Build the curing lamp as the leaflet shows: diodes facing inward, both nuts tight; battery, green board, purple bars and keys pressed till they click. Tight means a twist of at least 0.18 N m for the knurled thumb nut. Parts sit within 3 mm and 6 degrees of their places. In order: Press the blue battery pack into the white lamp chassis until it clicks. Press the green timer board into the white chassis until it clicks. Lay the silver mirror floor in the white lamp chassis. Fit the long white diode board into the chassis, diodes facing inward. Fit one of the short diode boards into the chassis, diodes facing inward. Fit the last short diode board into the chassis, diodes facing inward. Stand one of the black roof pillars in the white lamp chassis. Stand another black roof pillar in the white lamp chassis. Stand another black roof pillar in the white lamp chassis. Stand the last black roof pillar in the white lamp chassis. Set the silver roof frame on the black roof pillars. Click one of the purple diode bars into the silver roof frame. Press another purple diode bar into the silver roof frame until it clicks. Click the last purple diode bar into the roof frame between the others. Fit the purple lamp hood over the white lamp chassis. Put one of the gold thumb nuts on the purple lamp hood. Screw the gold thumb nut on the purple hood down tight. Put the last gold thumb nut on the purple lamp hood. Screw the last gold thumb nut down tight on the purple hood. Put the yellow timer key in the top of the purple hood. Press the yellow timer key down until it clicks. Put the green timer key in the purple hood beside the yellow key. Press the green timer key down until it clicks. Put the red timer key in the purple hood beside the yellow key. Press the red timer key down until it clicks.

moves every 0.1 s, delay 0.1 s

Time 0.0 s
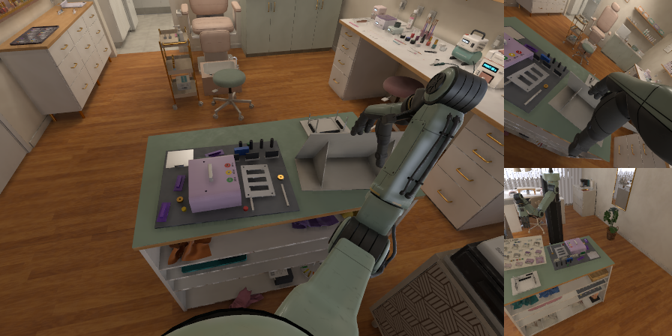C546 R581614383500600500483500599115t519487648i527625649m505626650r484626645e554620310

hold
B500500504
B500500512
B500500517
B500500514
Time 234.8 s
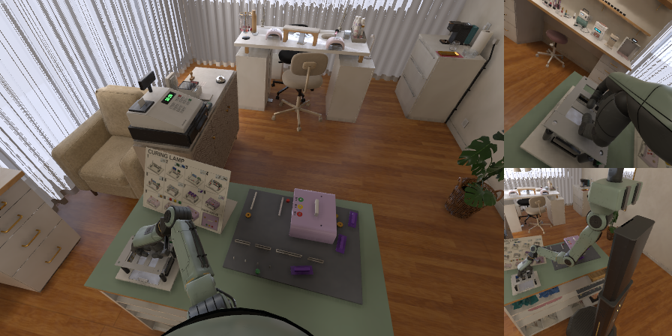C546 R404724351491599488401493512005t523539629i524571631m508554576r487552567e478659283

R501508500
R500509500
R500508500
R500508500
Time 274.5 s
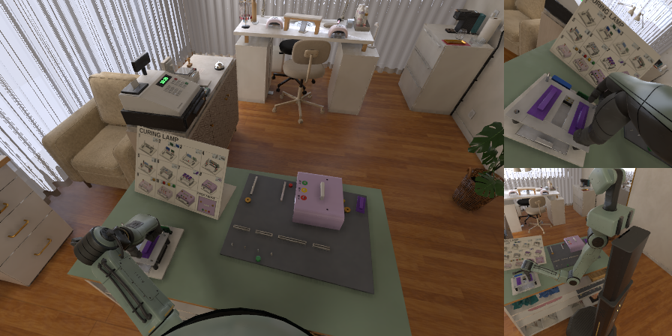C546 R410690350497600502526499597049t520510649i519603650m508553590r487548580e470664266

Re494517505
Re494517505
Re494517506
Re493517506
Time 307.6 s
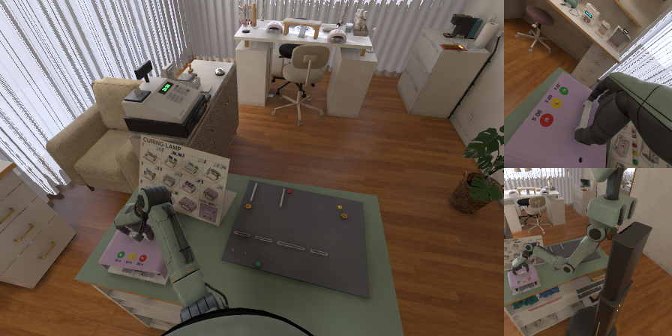C546 R400696358500600502403499524046t518512649i521601650m508554576r487551567e474658283

hold
R501498500500501500500
R501498499500503500500
R501498499500503501500
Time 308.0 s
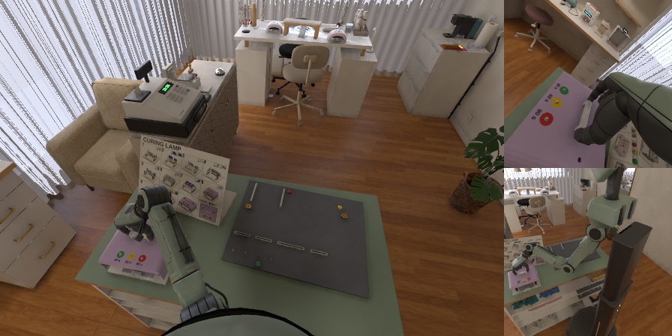C546 R400696358500600502403499526047t519512649i521601650m508554576r487551567e474659282

R501498499500502501500
hold
hold
hold
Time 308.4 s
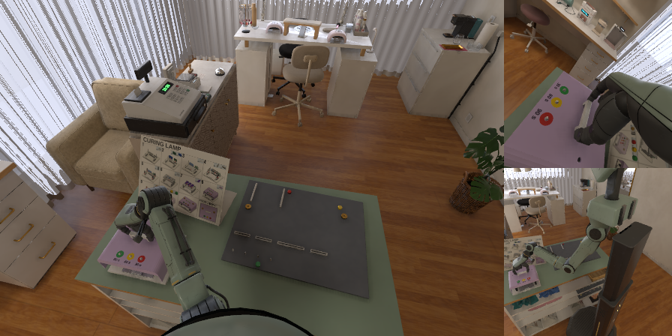C546 R400696358499600502404498528047t519512649i521601650m508554576r487551567e475659282

R500499500501500499500
R500499500502499499500
R500499500
Rt503525497i501474497
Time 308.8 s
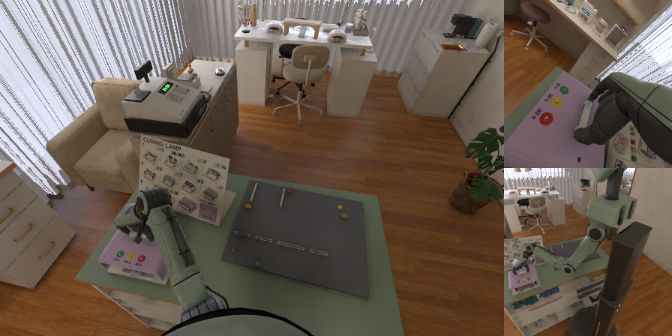C546 R400696358500600503404499527047t519512649i521601650m508554576r487551567e475659282

hold
hold
R501500500
R501501500499499501500
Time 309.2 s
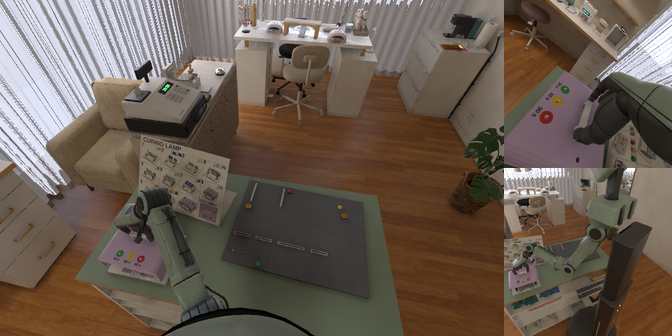C546 R400696358500600503404499527047t521512649i519601650m508554576r487551567e475659282

R501502500
R500502500
R500502500
R500502499
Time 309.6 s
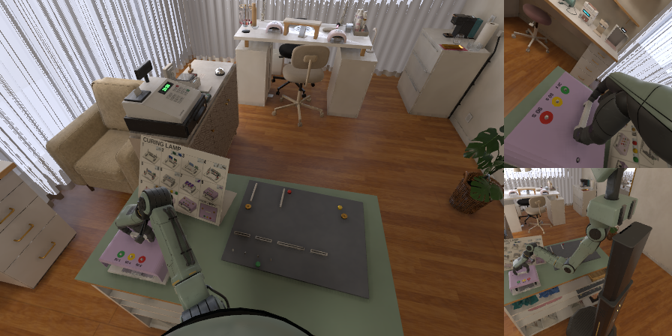C546 R400698358499600502403498526047t521512649i519601650m508554576r487551567e475659282

R500502499
R500503500
hold
hold
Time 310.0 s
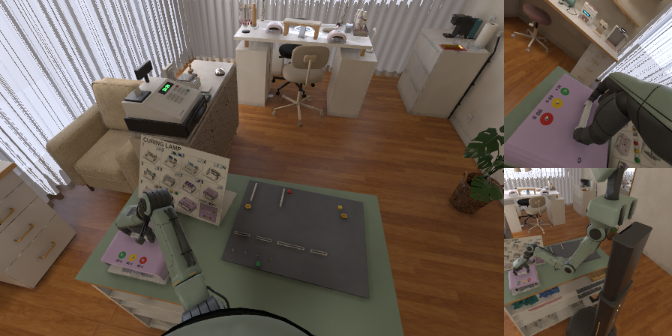C546 R400699358498600503403497526047t521512649i519601650m508554576r487551567e475659282

hold
R500499500
R500496500t500526497
R500494500
R500493500
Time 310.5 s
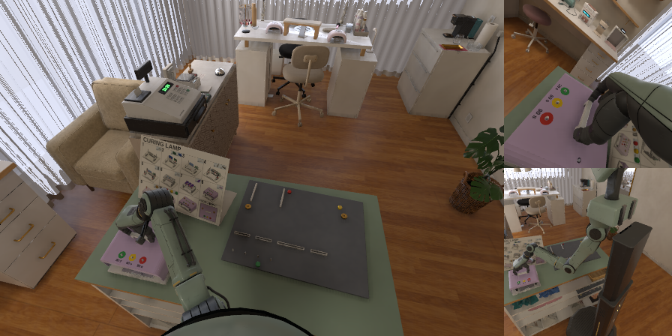C546 R400698358498600502403498526047t521512649i519601650m508554576r487551567e475659282

hold
hold
hold
R500498500499499499500
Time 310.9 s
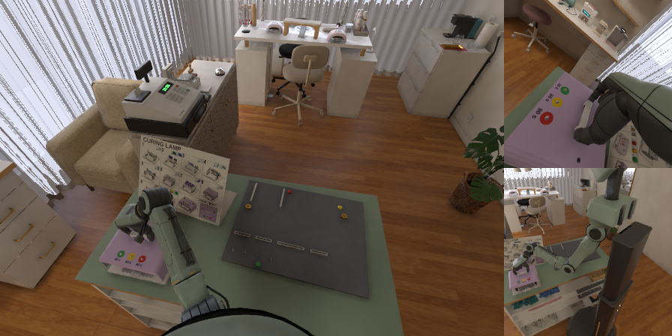C546 R400697358499600502403498526047t520512649i519601650m508554576r487551567e475659282

R500497500
R500496500500499500500
R500497499500498500500
hold
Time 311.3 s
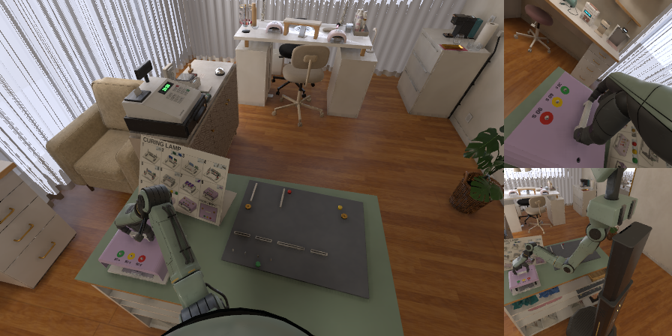C546 R400696358500600502403499524047t520512649i519601650m508554576r487551567e474658283

hold
hold
R500501499
R500503499
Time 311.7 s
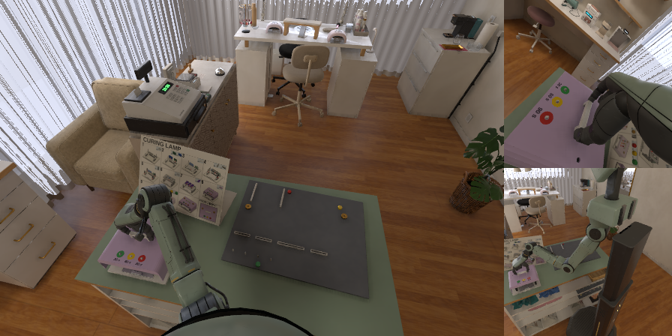C546 R400696358500600501403499523047t520512649i519601650m508554576r487551567e474658283

R501503499
R501502500
R500502500
R500502500
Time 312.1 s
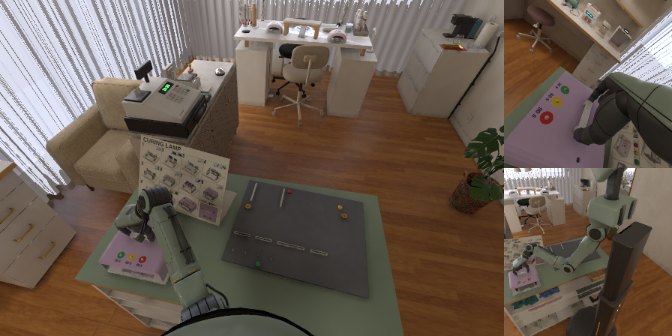C546 R400698358500600501403499523047t520512649i519601650m508554576r487551567e474659283

R500502500
R500502500
hold
hold
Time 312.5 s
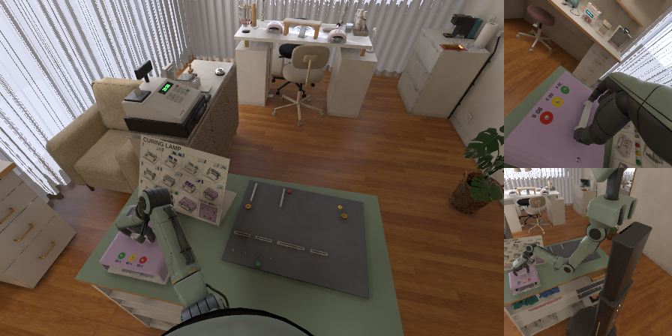C546 R400699358500600501403499523047t520512649i519601650m508554576r487551567e474659283

hold
R501500500
R501502500
R500504500
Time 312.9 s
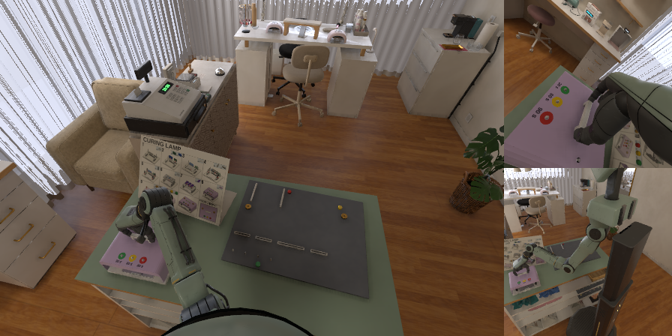C546 R400700358500600501403499523047t520512649i519601650m508554576r487551567e475659282

R500504500
R500503500
R500503500
R500501499
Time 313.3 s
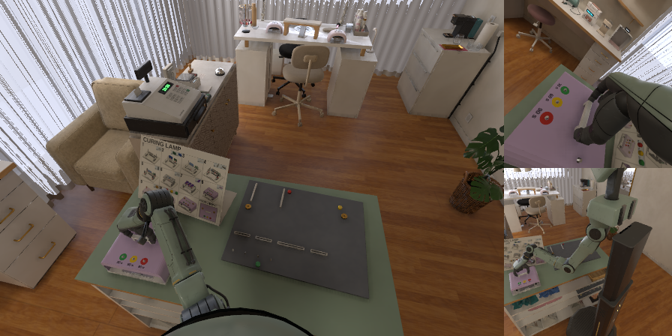C546 R400702358500600501403499523047t520512649i519601650m508554576r487551567e475659282

R501499499t499526497
hold
hold
hold
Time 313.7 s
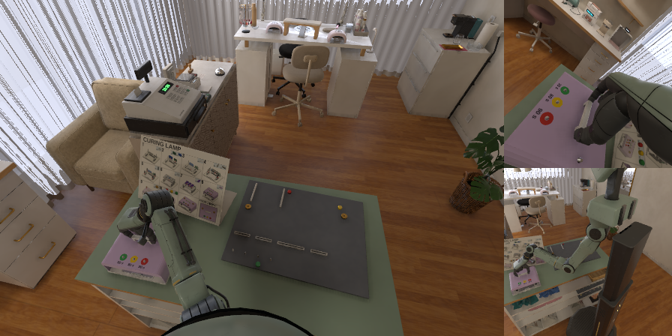C546 R400702358500600501403499523047t519512649i519601650m508554576r487551567e475659282

R500500500t500513499i502487499
Rt501500500i500499500
Rt500499500i500501500
hold
Rt499500500i500501500
Rt500499500
Rt500495500i500505500m500500501r500500501
Rt500492500i500507500m500499506r500498506
Rt500495500i500505500m500499507r500499506
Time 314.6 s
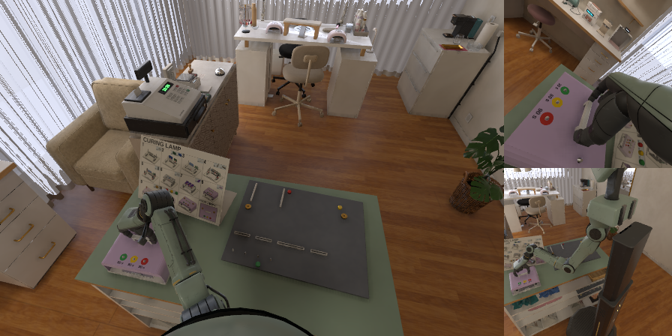C546 R400702358500600501403499523054t519507649i519606650m508554576r487551568e475659282

Rt500498500i500501500m500500507r500499506
Rt500501500m500500507r500499506
Rm500499506r500499506
R500499500i500499500m500499505
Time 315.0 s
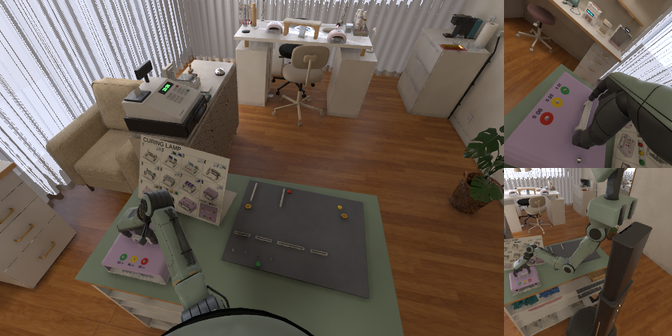C546 R400702358500600501403499523058t519504649i519609650m508553586r487549576e475659282

hold
R500497500
R500494500
R500491500
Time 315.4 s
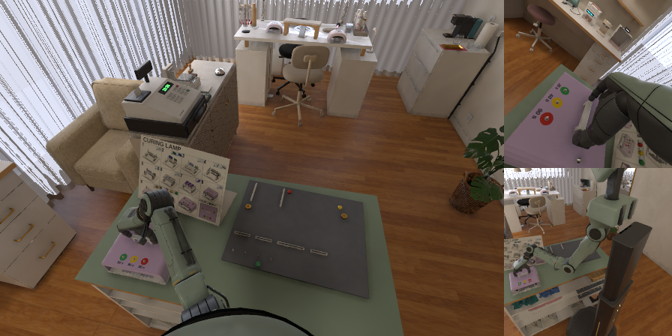C546 R400701358500600501403499523057t519504649i519608650m508553589r487549579e474659282

R500487500
R500487500
R500490500
R500495500
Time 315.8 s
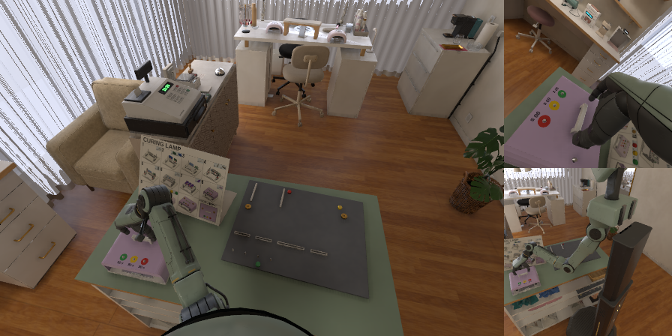C546 R400696358500600502403499523057t519504649i519608650m508553589r487549579e474658283

hold
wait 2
Ri501501500m500500501
Rt500496501i503505501m499501514
Rt500490500i507509501m498512537
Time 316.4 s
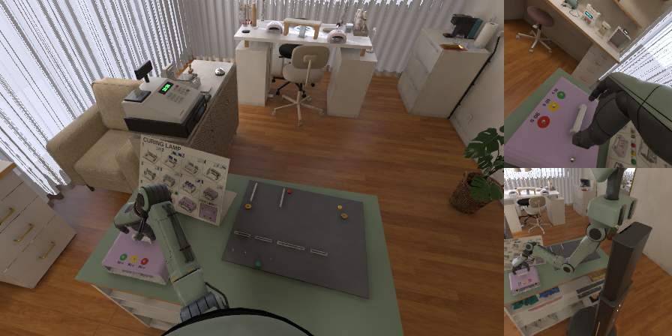C546 R400695358500600501403499523057t519504649i519608650m508552590r487549579e474658283

Rt500485499i508510500m499546555
Rt501487498i508511498m501569545
Ri506509498m502553523
Ri503506499m502530503
